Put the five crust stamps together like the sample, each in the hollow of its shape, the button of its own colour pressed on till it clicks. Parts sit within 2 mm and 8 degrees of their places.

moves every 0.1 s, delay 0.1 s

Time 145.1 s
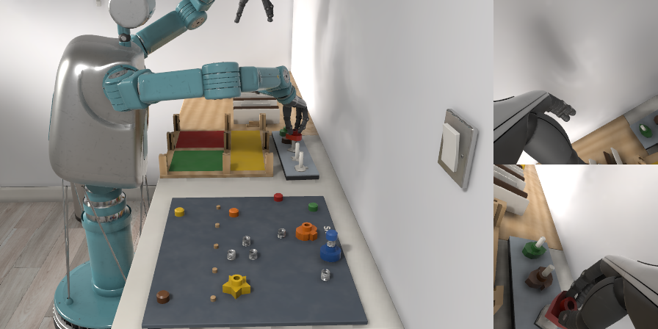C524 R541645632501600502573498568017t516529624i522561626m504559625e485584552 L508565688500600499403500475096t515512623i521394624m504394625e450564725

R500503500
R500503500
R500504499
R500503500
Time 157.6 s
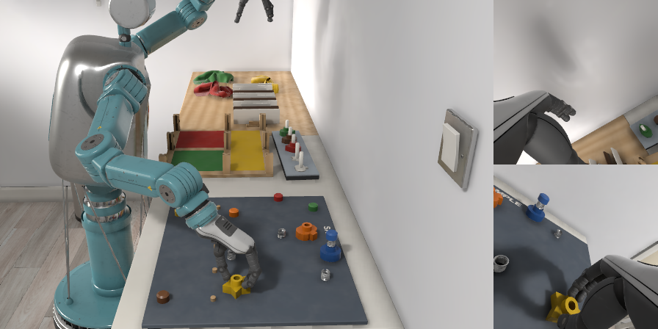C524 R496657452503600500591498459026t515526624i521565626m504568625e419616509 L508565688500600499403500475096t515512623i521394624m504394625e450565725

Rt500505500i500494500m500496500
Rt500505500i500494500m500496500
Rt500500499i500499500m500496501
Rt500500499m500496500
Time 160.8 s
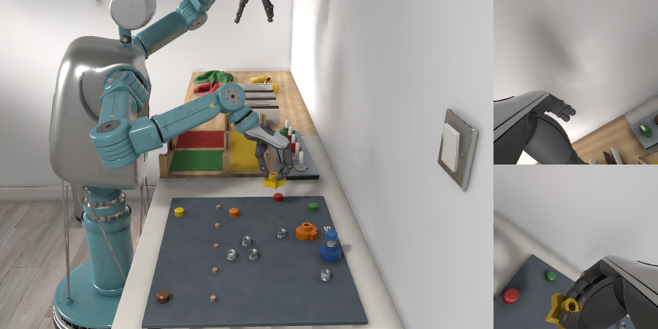C524 R520636536503600499598497481017t515528624i521560625m504560625e431605508 L508565688500600499403500475096t515512623i521394624m504394625e451565725

R516499552501496500500
R516500552501496500500
R516500552500495500500e538475514
R516499552500495500500
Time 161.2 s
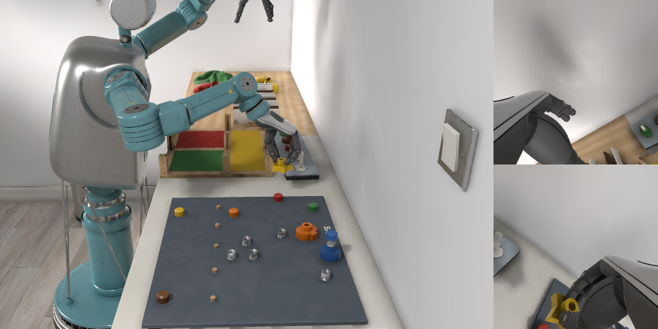C524 R527636558502600500599498488017t515528624i521560625m504560625e446596512 L508565688500600499403500475096t515512623i521394624m504394625e450565725

R515498551500496500500e538475521 Le499499501
R514499549500496500500
R513496547500496499500
R511497544501496500500
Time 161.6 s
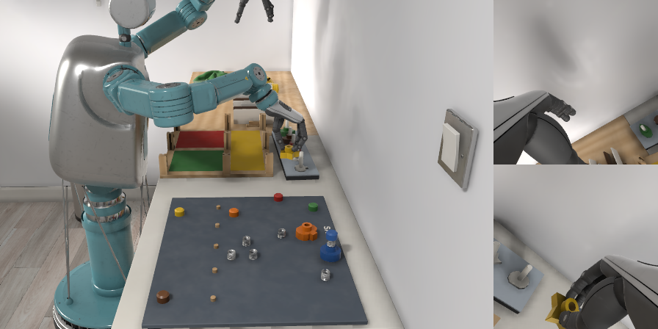C524 R533635578502600499600498493017t515528624i521560625m504560625e462587522 L508565688500600499403500475096t515512623i521394624m504394625e450564725

R510497541501496500500e525485525
R510497538500497500500
R510496535500497499500
R509498533500497499500
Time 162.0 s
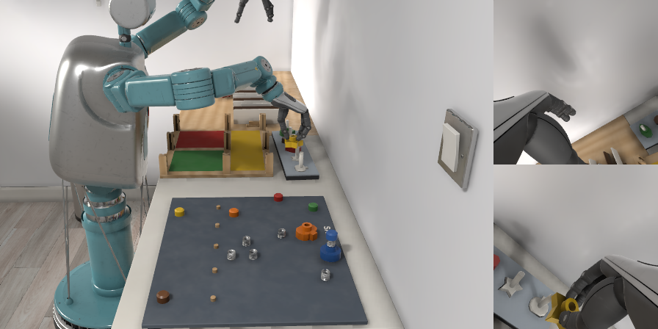C524 R537634594502600500600498498017t515528624i521560625m504560625e472581533 L508565688500600499403500475096t515512623i521394624m504394625e450564725

R508499531500497500500
R507500529500498500500
R507501527
R507503524500499499500e512496520
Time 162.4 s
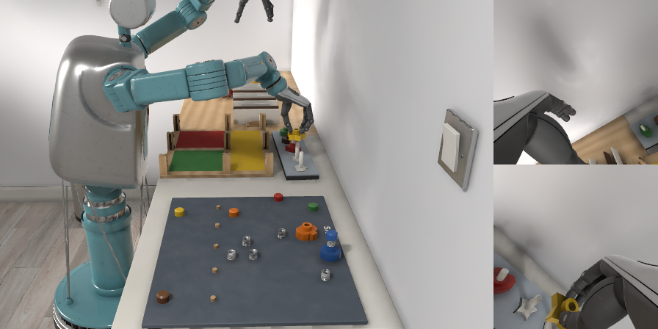C524 R540634607502600500600498501017t515528624i521560625m504560625e479580542 L508565688500600499403500475096t515512623i521394624m504394625e450564725

R506505520
R505508514500499500500
R503511508
R501512503
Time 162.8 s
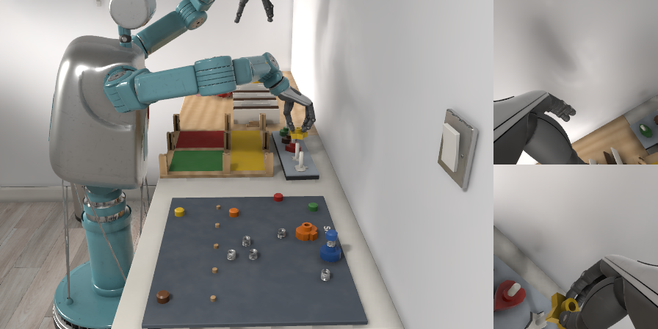C524 R542637613502600499600498502017t515528624i521560625m504560625e482580548 L508565688500600499403500475096t515512623i521394624m504394625e450564725

R499512501
R499511500
R499508499
R499505499
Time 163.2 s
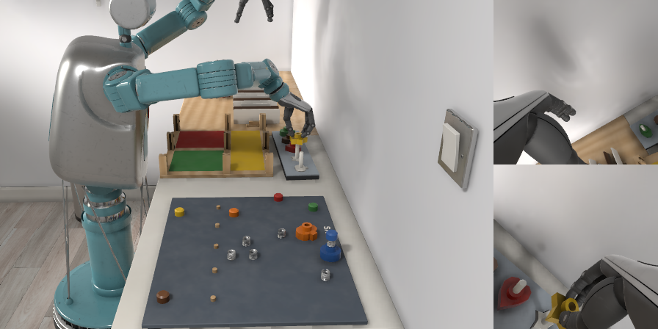C524 R542642613502600500600498502017t515528624i521560625m504560625e483582548 L508565688500600499403500475096t515512623i521394624m504394625e450564725

R500503499
hold
hold
hold
R500501500501499500500
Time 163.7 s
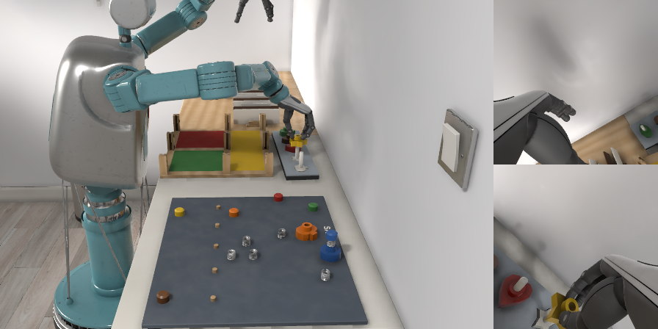C524 R542642613502600500600498502017t515528624i521560625m504560625e483582548 L508565688500600499403500475096t515512623i521394624m504394625e450565725

R500502500502498500500
R500503500502497500500
R499503501502497501500
R499503501
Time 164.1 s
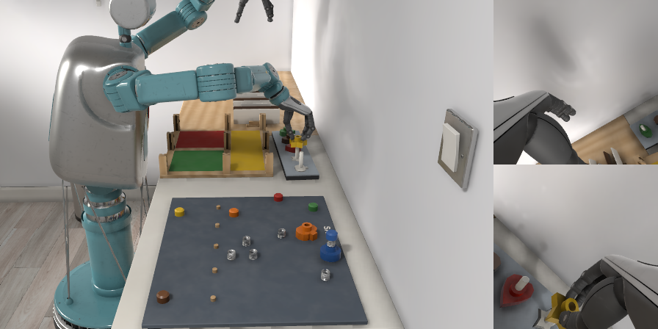C524 R542644613502600502600498506017t515528624i521560625m504560625e483583547 L508565688500600499403500475096t515512623i521394624m504394625e450565725

R500503500
R500503500
R500503499
R500504500
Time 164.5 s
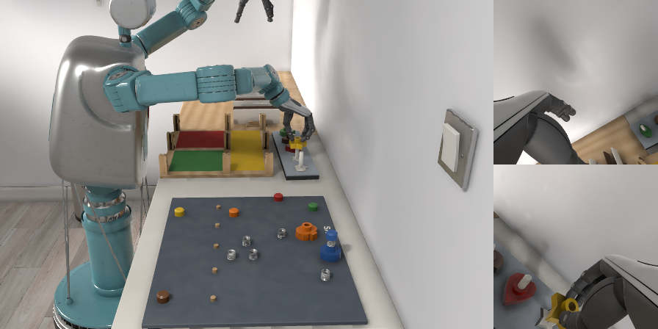C524 R541645613501600503600499506017t515528624i521560625m504560625e483584546 L508565688500600499403500475096t515512623i521394624m504394625e450565725

R500504500
R500503501
R500503500
R500503500e500498501
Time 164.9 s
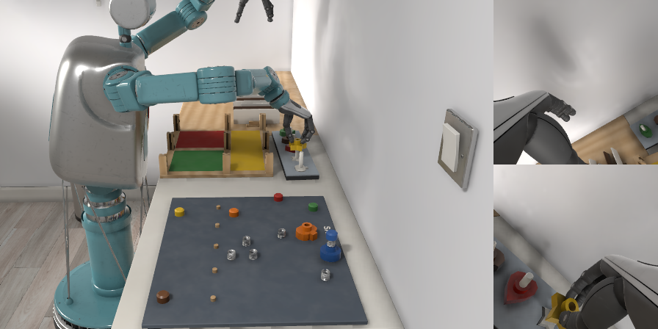C524 R541646613501600503600499506017t515528624i521560625m504560625e483585547 L508565688500600499403500475096t515512623i521394624m504394625e450564725

R500504500
hold
hold
hold
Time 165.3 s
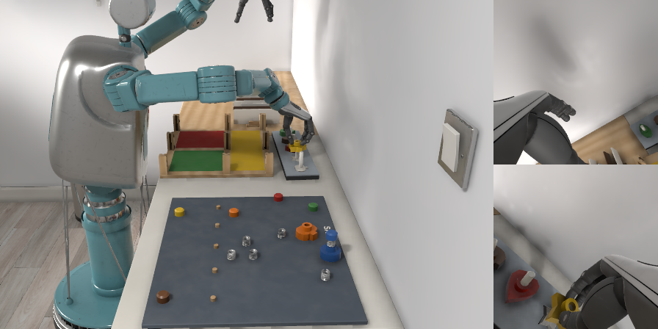C524 R542647613501600503600499506017t515528624i521560625m504560625e483584547 L508565688500600499403500475096t515512623i521394624m504394625e450564725

hold
R500502500
R500504500501500499500
R500506500
R500508500t499508499
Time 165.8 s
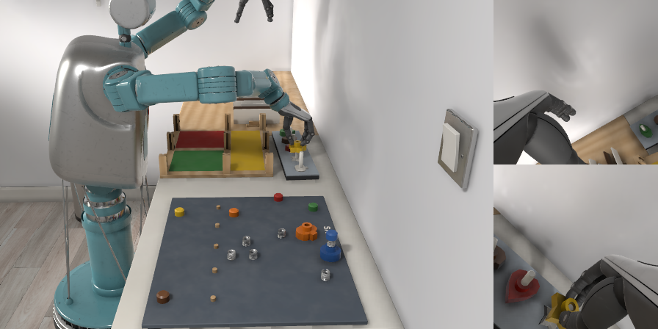C524 R542648613502600503600498506017t515528624i521560625m504560625e483585547 L508565688500600499403500475096t515512623i521394624m504394625e450564725

R500509500
R500508500
R500507500
R500506500
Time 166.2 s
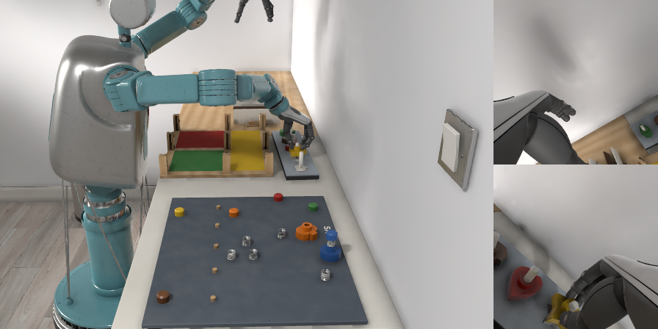C524 R542652613502600503600498506016t514529624i521560625m504560625e483587547 L508565688500600499403500475096t515512623i521394624m504394625e450564725

R500506500t501507498
R500505500
R500504500
R500503500
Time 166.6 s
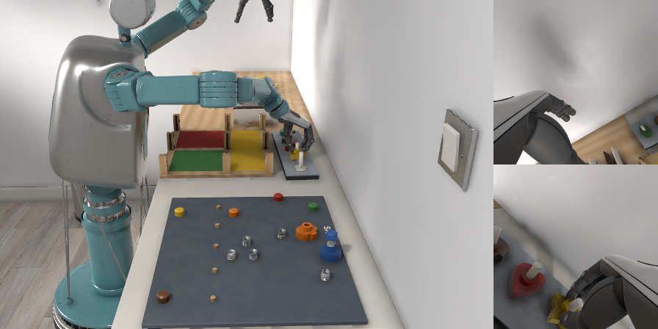C524 R542654613502600503600498506017t514529624i521560625m504560625e484588547 L508565688500600499403500475096t515512623i521394624m504394625e450564725

R499503500
R500502500
R500502500
hold
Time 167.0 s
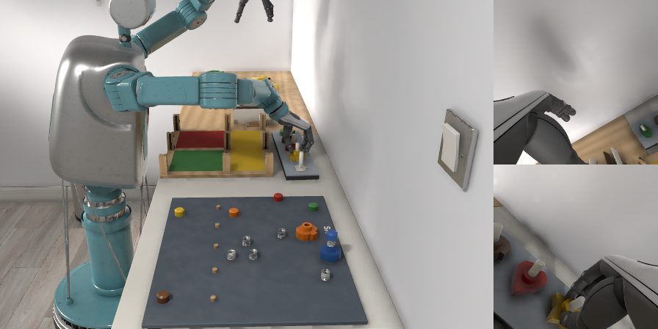C524 R542655613502600503600498506017t514529624i521560625m504560625e484588547 L508565688500600499403500475096t515512623i521394624m504394625e450564725

R500501500
Rt502508498
hold
hold
